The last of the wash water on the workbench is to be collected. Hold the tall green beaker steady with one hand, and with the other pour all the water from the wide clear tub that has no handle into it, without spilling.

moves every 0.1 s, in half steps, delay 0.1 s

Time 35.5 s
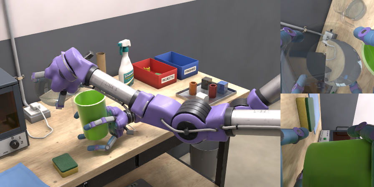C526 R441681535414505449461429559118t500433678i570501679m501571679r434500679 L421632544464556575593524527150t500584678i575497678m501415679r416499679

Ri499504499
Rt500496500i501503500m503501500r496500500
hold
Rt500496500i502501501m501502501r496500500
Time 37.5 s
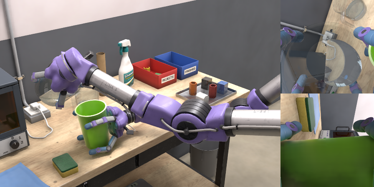C526 R441681535414505449461429559146t500418679i583500679m500583679r419500679 L421632544464556575593524527150t500584678i575497678m501415679r416499679

Ri499501499m501499499
hold
Ri499501500
Ri499501500
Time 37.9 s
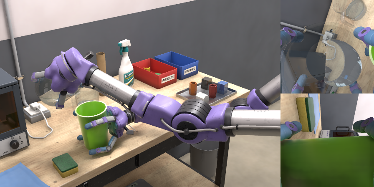C526 R441681535414505449461429559145t500418679i583500678m500583678r419500679 L421632544464556575593524527150t500584678i575497678m501415679r416499679

Rm501499500
Rm501499501
hold
Rt500498500i501501501m500501501r497500500
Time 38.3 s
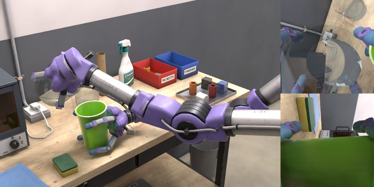C526 R441681535414505449461429559145t500418679i582500678m500583679r419500679 L421632544464556575593524527150t500584678i575497678m501415679r416499679

hold
Rt500497500i504501501m500503500r496500500
Rm501503500
Ri503500500m501503500
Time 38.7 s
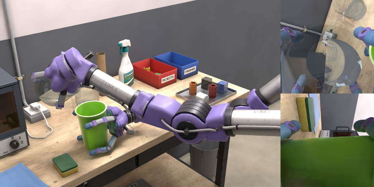C526 R441681535414505449461429559150t500415679i586500679m500585679r415500679 L421632544464556575593524527150t500584678i575497678m501415679r416499679

hold
Rt500495500i506500499m501506500r495500500
R500498500m501506500
R500496500t500490500i512500499m500512499r490500500
